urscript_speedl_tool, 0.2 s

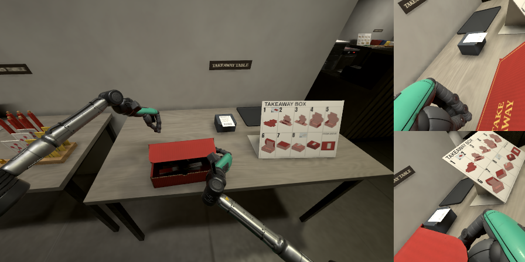R 79 450 420, -34 31 89, 93 0 36, 0, tips 14 34 124, 23 46 124, 6 46 123, -10 43 56, -22 42 51. L -179 394 487, 18 98 -9, -57 3 -82, 0, tips 17 -50 122, 26 -49 125, 6 -47 123, -10 -40 60, -21 -40 55. Base. Head -5 35. Camera 1364, 0 63 78, 100 -1 0

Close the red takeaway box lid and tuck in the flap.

speedl(in_tool([0.000, 0.000, 0.000, 0.00, 0.00, 0.00]), a=5) # right
rq_move(255) # right
set_thumb([0.000, 0.000, 0.000]) # right
set_index([0.000, 0.000, 0.000]) # right
set_middle([0.000, 0.000, 0.000]) # right
set_ring([0.000, 0.000, 0.000]) # right
set_little([0.000, 0.000, 0.000]) # right
speedl(in_tool([0.058, -0.061, 0.028, -0.16, -0.20, 0.65]), a=5) # left
rq_move(255) # left
set_thumb([-0.004, 0.017, 0.014]) # left
set_index([0.002, -0.010, 0.008]) # left
set_middle([0.001, -0.010, 0.005]) # left
set_ring([0.000, 0.000, 0.000]) # left
set_little([-0.001, -0.004, -0.005]) # left
set_base([0.000, 0.000, 0.00])
set_head([0.00, 0.00])
